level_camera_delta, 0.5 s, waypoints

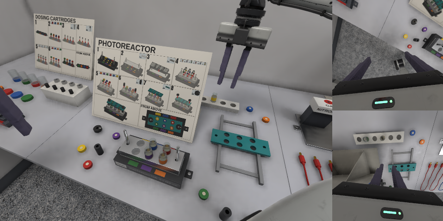R 200 274 436, -9 98 -15, 85 0 -52, 31. L -383 263 207, 0 100 0, 96 0 28, 128. Base. Head -25 43. Camera 449, 0 68 74, 100 0 0

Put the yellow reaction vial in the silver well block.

R508591594497497502500 L500500500500500500500 B500500500
